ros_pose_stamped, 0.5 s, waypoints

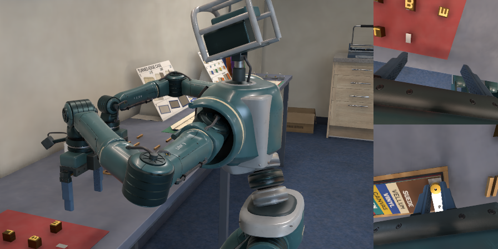R 488 -35 33, -1 0 -100, 100 7 -1, 20. L 311 387 115, 0 0 -100, -2 -100 0, 109. Base. Camera -267 1193 557, 35 -90 -26, -93 -36 0
right_pose: {position: {x: 0.4876, y: -0.0353, z: 0.0334}, orientation: {x: -0.680, y: -0.733, z: 0.004, w: 0.002}}
right_gripper: {position: 0.0199}
left_pose: {position: {x: 0.3110, y: 0.3874, z: 0.1154}, orientation: {x: -1.000, y: 0.012, z: -0.002, w: 0.001}}
left_gripper: {position: 0.1089}
base: {forward: 0.0000, left: 0.0000, turn_left: 0.000}

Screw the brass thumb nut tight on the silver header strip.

right_pose: {position: {x: 0.4881, y: -0.0352, z: 0.0345}, orientation: {x: -0.873, y: -0.488, z: 0.005, w: 0.002}}
right_gripper: {position: 0.0094}
left_pose: {position: {x: 0.3111, y: 0.3876, z: 0.1152}, orientation: {x: -1.000, y: 0.011, z: -0.002, w: 0.001}}
base: {forward: -0.0001, left: -0.0001, turn_left: 0.000}
